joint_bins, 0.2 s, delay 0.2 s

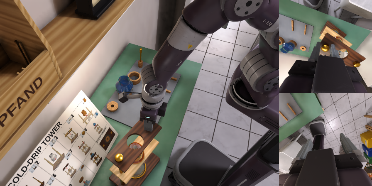R joints 11 9 22 124 0 25 -11, 336 -241 334, 0 0 -100, 0 -100 0, 94. L joints 51 12 35 107 0 26 155, 262 438 299, 0 0 -100, -44 90 0, 35. Torso joints 961. Base. Camera 35 754 959, 41 -46 -79, -74 -67 1

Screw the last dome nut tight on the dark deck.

128 128 128 128 128 128 128 255 128 128 128 128 128 128 128 96 128 128 128 128
